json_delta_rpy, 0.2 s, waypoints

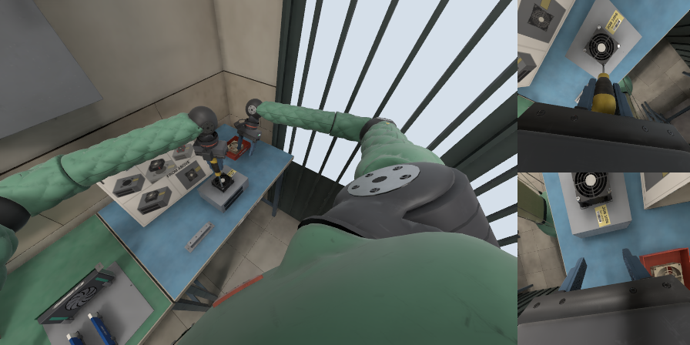R 680 -401 164, -11 41 -91, 96 28 1, 66. L 590 -204 257, 0 -1 -100, -75 -66 1, 29. Base. Head -38 50. Camera 125 -54 773, 50 -39 -77, -62 -79 0

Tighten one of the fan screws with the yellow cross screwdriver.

{"right": {"position": {"x": 0.0, "y": -0.3, "z": 0.0}}, "left": {"position": {"x": -1.7, "y": -0.2, "z": -3.5}, "rotation": {"roll": 0.5, "pitch": -0.2, "yaw": -19.0}, "grip": 0.00}}
